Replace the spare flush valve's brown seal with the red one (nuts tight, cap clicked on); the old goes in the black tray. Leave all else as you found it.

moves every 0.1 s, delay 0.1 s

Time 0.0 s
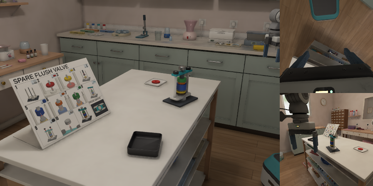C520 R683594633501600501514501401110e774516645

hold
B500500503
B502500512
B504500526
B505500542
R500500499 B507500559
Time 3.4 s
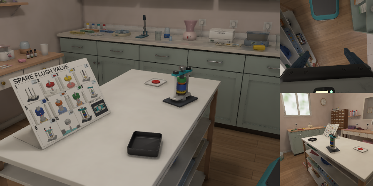C520 R681594523500600501578501438110e739516593

B555501482
B553500482
B550499482
B546499482
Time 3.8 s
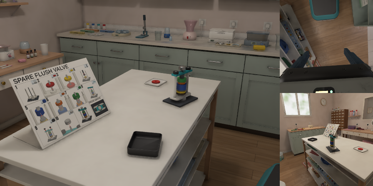C520 R666594505500600501578501438110e725516575

B541498484
B536498485
B530497487
B524497489
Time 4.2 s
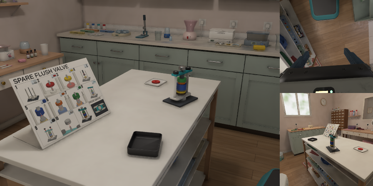C520 R654594491500600501577501437110e714516562

B517496491
B509496494
B503496495
B501496490
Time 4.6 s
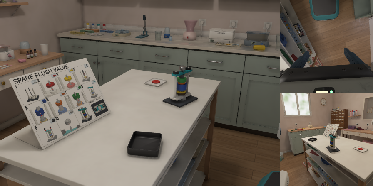C520 R648594486500600501576501435110e709516556

B502496481
B504496471
B505496461
R499500500 B507495450
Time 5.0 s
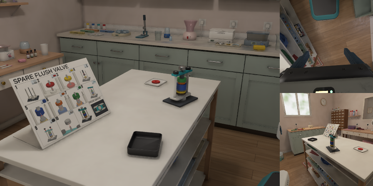C520 R646594488500600501575501433110e708516555

B508495441
R499500501 B509495431
B509495424
B511493414
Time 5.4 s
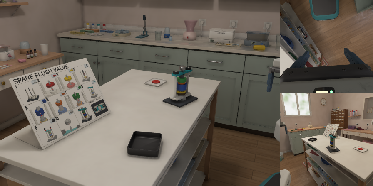C520 R634594495500600501566501425110e704516554

B512493407
R500500500 B514493400
B515492394
R498501501 B514493390
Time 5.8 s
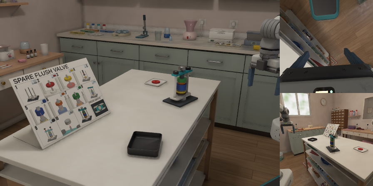C520 R618594510500600501550501413110e698516555

B515491389
B517488391
B515490395
B513490397
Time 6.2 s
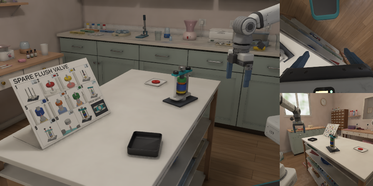C520 R600594535501600501526501403110e690516556

B515485408
B514487412
B511488412
B512483423
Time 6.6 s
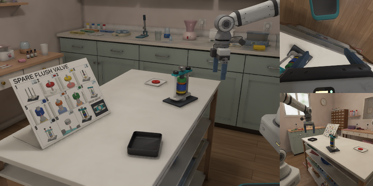C520 R591594561501600501499501400110e683516559

B509484429
B507484431
B508480443
B504482449
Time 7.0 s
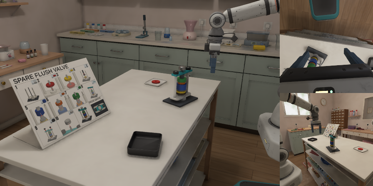C520 R588593584501600501479501402110e677516563

R502498495 B503481454
B502479466
B500480471
B499479478
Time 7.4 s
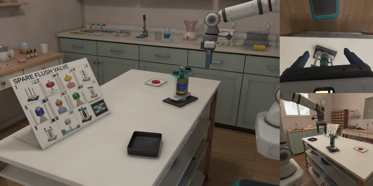C520 R587594598501600500467501406110e673516565

B498478486
hold
hold
hold
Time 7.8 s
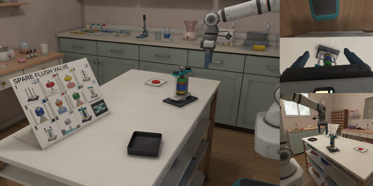C520 R588594601501600501464501407110e673516566

R499500500
hold
hold
B500500500
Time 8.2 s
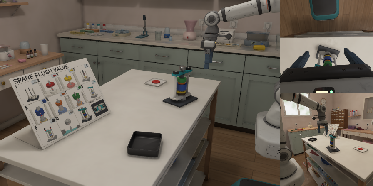C520 R588594601501600501464501407110e673516566

R500499500
Re501505500
Re502510499
Re503513499
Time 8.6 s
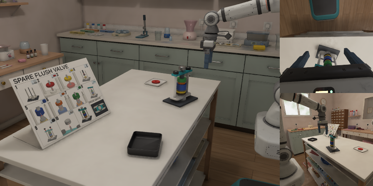C520 R588594601501600501464501407110e673517566

R500499500e502515499
Re502517499
Re502519499
Re502520499
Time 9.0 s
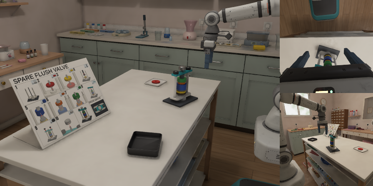C520 R588594601501600501464501407110e674523566

Re501521500
Re501521500
Re500521500
Re500521500
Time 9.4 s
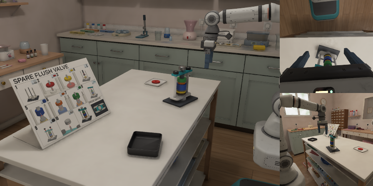C520 R588594601501600501464501407110e675532565

Re499520500
Re499518500
R500501500e499515501
Re499512500
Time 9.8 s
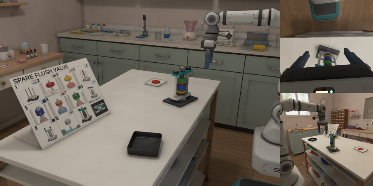C520 R588594601501600501464501407110e675540565

hold
Re499504500
hold
hold
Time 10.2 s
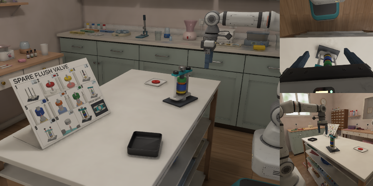C520 R588594601501600501464501407110e674543565

hold
R494498502500493500494
R488496505500487500487
R485495506500484500500
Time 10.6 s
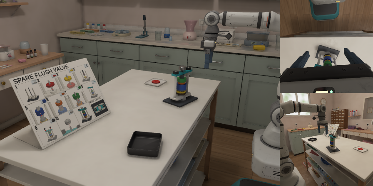C520 R588594601501600501467501406110e674544566

R485495506500484500486
R486495506500484500500
R486496506500485500493
R486496506500485500500
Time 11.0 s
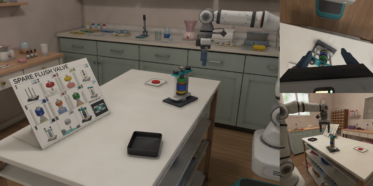C520 R581591604501600501490501401092e667544569

R485496506500484500496
R484498506500484500500
R485499505500484500495
R486501505500484500500
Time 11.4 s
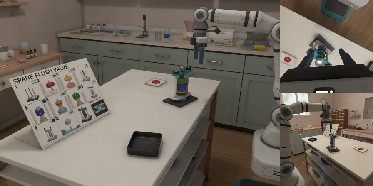C520 R575590606501600501512501401081e660545571

R486502506501484501495
R485502506500484501500
R485501505500484500495
R485501505500484500500
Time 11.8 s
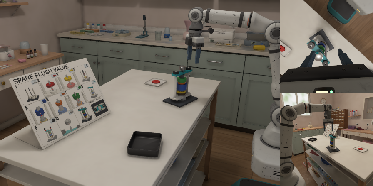C520 R569590608500600501535501406071e654547574

R486500505500484500495
R486500506500484500500
R486501506500484500495
R486501506500484500500
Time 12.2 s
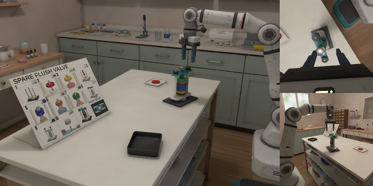C520 R563591611500600501556501417061e648549576

R487500505500485500500
R491500504500490501500
hold
hold
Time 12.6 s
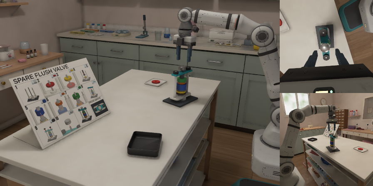C520 R558591613500600501572501430056e642551579

hold
R500506501501501500500
R499512502
R499516502500501499500
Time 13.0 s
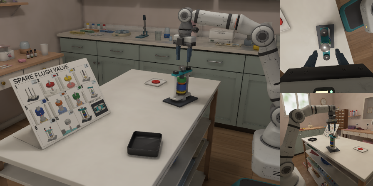C520 R558592613499600502572502430056e643551578

R499517502500501499500
R500514501
R500510500
R500509500
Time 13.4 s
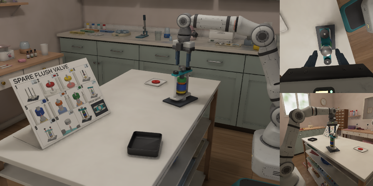C520 R557598614500600502571501430056e643551579

R500509500
R500509500
R501508501
R501505501
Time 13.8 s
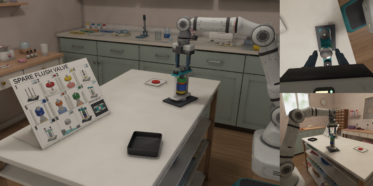C520 R558602614500600502571501430056e643551578

hold
hold
hold
R500500500500500500460
R500500500500500500460
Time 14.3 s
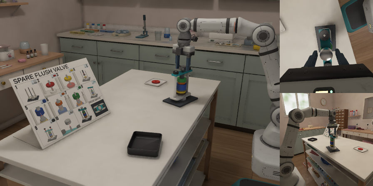C520 R558604614500600502571501430056e643550578

R500500500500500500460
R500500500500500500460
R500500500500500500490
R500500500500500500490
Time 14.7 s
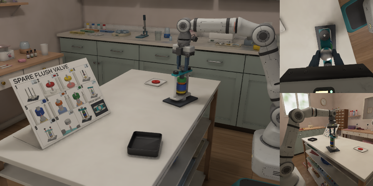C520 R558604614500600502571501430037e643550578

R500500500500500500490
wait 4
R500498500
R500496500
R500494501
R500492500
R500495500
R500495500
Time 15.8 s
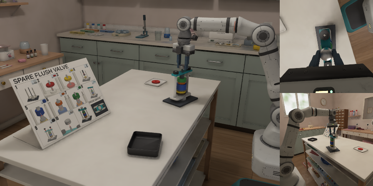C520 R558602614500600502571501430037e643550578

R500495500
R500495499
R500496499
R500495500
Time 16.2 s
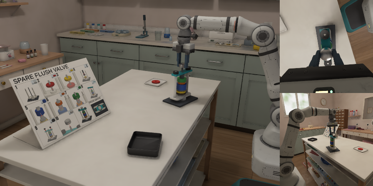C520 R558600614500600502571501430037e643551578

R500495500
R500495500
hold
hold
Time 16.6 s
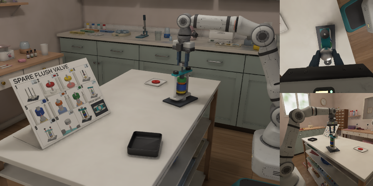C520 R558598614500600502571501430037e643551579

R500499500
hold
hold
R498500507
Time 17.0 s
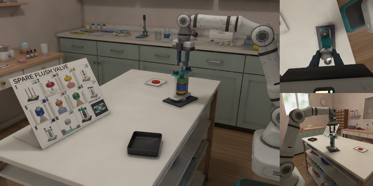C520 R558597614500600502571501430037e643551579

R496500516
R495500525
R495501530
R495501535
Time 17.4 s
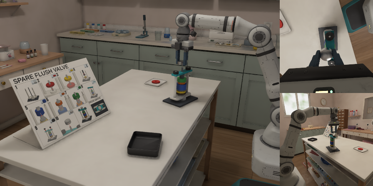C520 R556597618500600502571501430037e640552581

R496503538
R497505540
R498508541
R500510541
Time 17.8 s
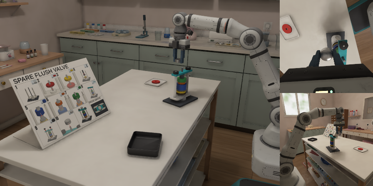C520 R555599635500600502571501430037e633557590

R502512540
R504516537
R504522534
R504529530
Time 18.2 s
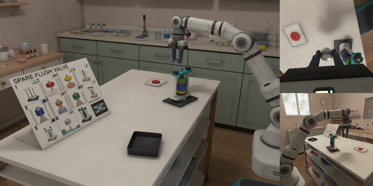C520 R555604652500600502571501430037e629562599

R504533525
R503537519
R502539514500500501500
R502539510
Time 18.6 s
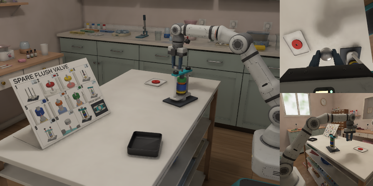C520 R557617663500600502571501430037e628565604

R501537506
R500534504
R499532503
R500527502
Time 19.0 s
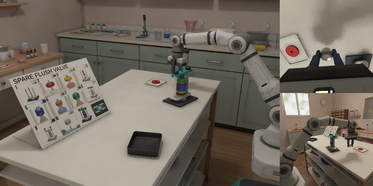C520 R557633666500600501571501430037e628567606

R500523501
R500518501
R500515500
R500508500
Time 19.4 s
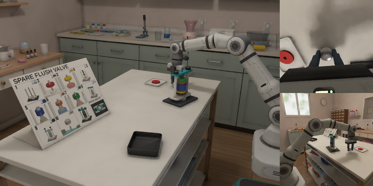C520 R557644666500600501571501430037e627568607

hold
R500499500
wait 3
R500500500
R500501501
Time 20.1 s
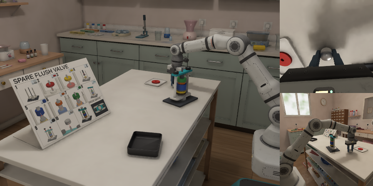C520 R557646666500600502571501430037e627568607

R500502501
R500502500
hold
R500502500
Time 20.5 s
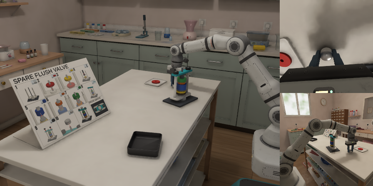C520 R557647666500600502571501430037e626569608

R500502500
R500503500
R500502500
R500503500
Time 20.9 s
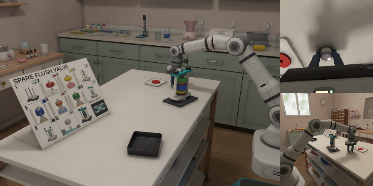C520 R557648667500600502571501430037e626569608

R501502500
R501502500
hold
R500502500
R500503500
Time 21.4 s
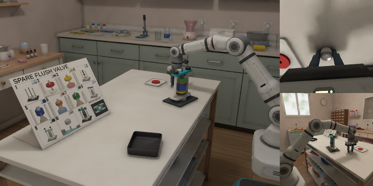C520 R557649667500600501571501430037e626569608

R500500500
hold
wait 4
R500500500500499500514
R500500500500499500511
